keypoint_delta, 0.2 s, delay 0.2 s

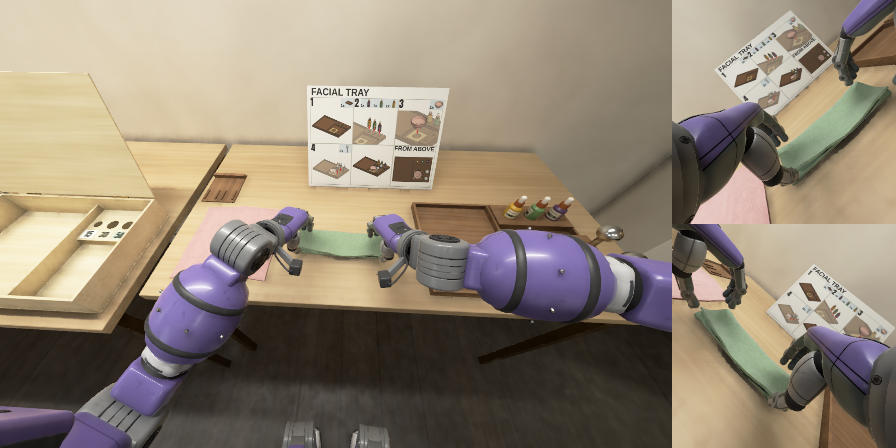R 102 456 307, -6 97 24, -27 -24 93, 49, tips 15 15 124, 21 79 125, 4 79 125, -12 79 122. L -83 456 328, 8 97 23, -32 24 -92, 46, tips 15 -17 125, 21 -77 126, 4 -78 125, -12 -77 122. Base. Head 3 51. Camera 520, 0 77 63, 100 0 0

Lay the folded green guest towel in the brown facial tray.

R500507501502501495498499504t500498500i500502500m500503500r500503500 L501507501497501492503498508t500505500i500496500m500496500r500495500 B500500500
